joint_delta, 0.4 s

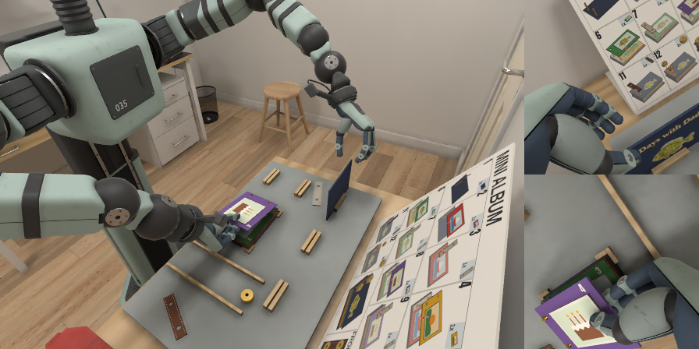R joints 106 58 54 117 30 -10 65, 450 -120 68, 16 95 -26, 4 -27 -96, 1, tips 13 30 104, 17 44 105, 3 43 105, -11 44 101. L joints 114 29 47 82 19 -10 -26, 633 98 132, -7 -42 -91, -99 17 0, 30, tips 12 -18 105, 18 -60 106, 3 -61 106, -10 -61 102. Torso joints 752. Base. Camera 709 -464 534, -37 68 -63, 91 42 -8

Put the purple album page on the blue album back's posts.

R505490498510510527510499t499504499i500498499m500498499r500500500 L500500500500500500500501t500500500 B500500500
